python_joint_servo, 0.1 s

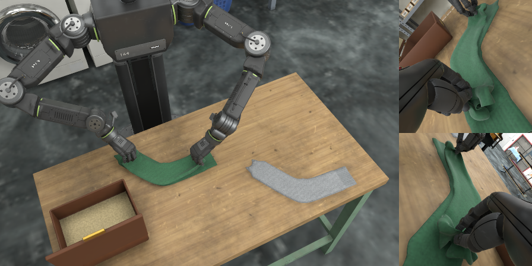R joints 68 62 -103 126 -150 37 -133, 415 -142 42, 5 4 -100, 74 67 7, 2, tips 13 30 105, 18 44 106, 3 45 106, -10 38 102, -24 40 92. L joints 82 40 -111 89 118 -34 -55, 507 101 42, 1 -3 -100, -14 99 -3, 0, tips 17 -48 99, 18 -53 107, 4 -32 99, -10 -38 102, -23 -40 92. Torso joints 734. Base. Camera 1287 -103 1309, -57 15 -81, 30 95 -3
right.servo_j([1.182, 1.084, -1.804, 2.192, -2.615, 0.645, -2.324])
right.gripper.move(0.002)
right.move_thumb(0.013, 0.030, 0.105)
right.move_index(0.018, 0.044, 0.106)
right.move_middle(0.003, 0.045, 0.106)
right.move_ring(-0.010, 0.038, 0.102)
right.move_little(-0.024, 0.040, 0.092)
left.servo_j([1.430, 0.704, -1.937, 1.553, 2.061, -0.596, -0.955])
left.gripper.move(0.000)
left.move_thumb(0.017, -0.048, 0.099)
left.move_index(0.018, -0.053, 0.107)
left.move_middle(0.004, -0.032, 0.099)
left.move_ring(-0.010, -0.038, 0.102)
left.move_little(-0.023, -0.040, 0.092)
torso.move(0.734)
base.move(0.000, 0.000, 0.000)

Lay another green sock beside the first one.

right.servo_j([1.134, 1.068, -1.802, 2.173, -2.680, 0.636, -2.290])
right.gripper.move(0.000)
right.move_thumb(0.013, 0.033, 0.104)
right.move_index(0.018, 0.042, 0.105)
right.move_middle(0.003, 0.045, 0.104)
right.move_little(-0.023, 0.040, 0.092)
left.servo_j([1.396, 0.704, -1.940, 1.543, 2.056, -0.574, -0.978])
left.gripper.move(0.001)
left.move_thumb(0.019, -0.072, 0.079)
left.move_index(0.016, -0.020, 0.091)
left.move_middle(0.005, -0.032, 0.099)
